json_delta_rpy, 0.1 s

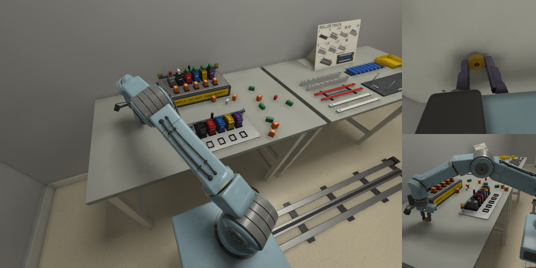R 691 244 29, 1 0 -100, -100 -6 -1, 27. Base. Head -20 50. Camera 12 158 616, 60 -23 -77, -35 -94 0

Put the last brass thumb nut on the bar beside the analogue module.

{"arm": {"position": {"x": -5.5, "y": -18.2, "z": 4.6}, "rotation": {"roll": -0.2, "pitch": 0.1, "yaw": 7.5}, "grip": 0.00}}
